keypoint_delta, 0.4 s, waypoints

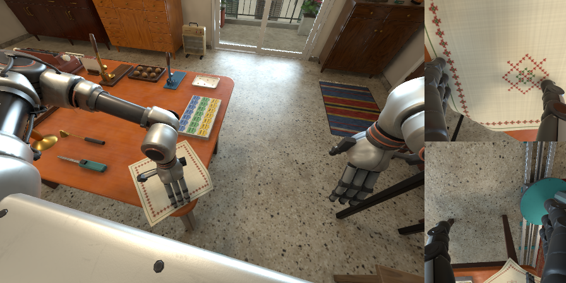R 345 413 216, 0 100 0, -26 0 -97, 126, tips 0 -75 145, 23 74 147, 0 74 147, -23 74 147. L -133 571 259, 0 100 -1, -39 1 92, 126, tips 0 76 145, 23 -74 147, 0 -74 147, -23 -74 146. Base. Head 14 52. Camera 587, 0 78 62, 100 0 0

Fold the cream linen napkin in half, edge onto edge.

R500500500 L482450509512500480490498519t500485500i500515500m500515500r500516500 B500500500
